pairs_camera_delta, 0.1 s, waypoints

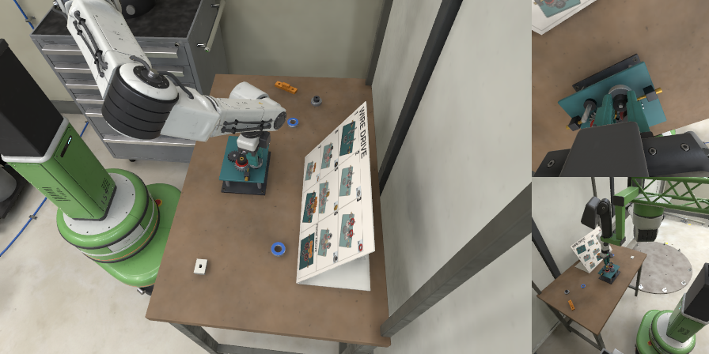R -31 -56 1022, 5 55 83, -37 78 -50, 21. Base. Camera 935, -6 -56 -83

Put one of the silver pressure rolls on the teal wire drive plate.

position x=-1 y=+3 z=+5 rotation rx=-0.2 ry=+0.3 rz=-0.7 grip=-21 | base forward=+0 left=+0 turn_left=+0.0
